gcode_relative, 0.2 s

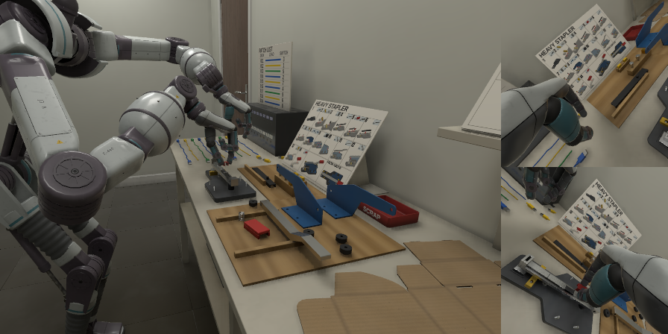R 592 -146 103, 10 -18 -98, 98 19 7, 0, tips 22 44 154, 24 74 156, 9 55 85. L 668 107 135, 0 1 -100, -99 17 0, 13, tips 22 -35 154, 23 -81 155, 9 -54 93. Camera 534 -1143 385, 14 95 -30, 99 -14 0

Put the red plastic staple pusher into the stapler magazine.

T1 G91 G1 X-1.5 Y6.5 Z-6.7 A0.4 B0.0 C0.0 S0.4
T2 G91 G1 X0.0 Y0.1 Z0.0 A0.0 B0.0 C0.0 S13.1
